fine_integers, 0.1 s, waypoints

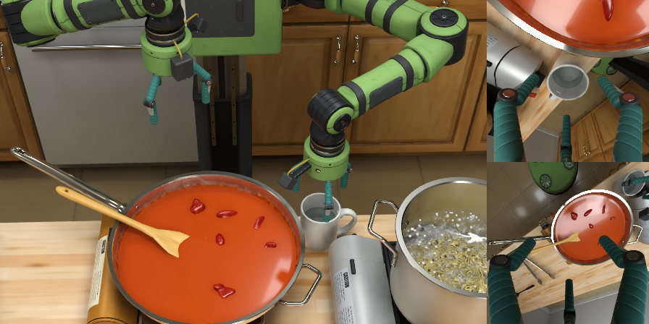R 433 -73 1301, 0 0 -100, 0 100 0, 102. L 455 200 1065, 0 0 -100, -44 -90 0, 96. Camera 1436 43 2192, -69 0 -72, 2 100 -1
43255,-7319,130093,-16,31414,2,10192,45502,20037,106477,30580,-7050,-15,9597

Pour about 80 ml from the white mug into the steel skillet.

43267,-7317,130087,-9,31418,8,10200,45451,20123,101876,30540,-7109,25,9599
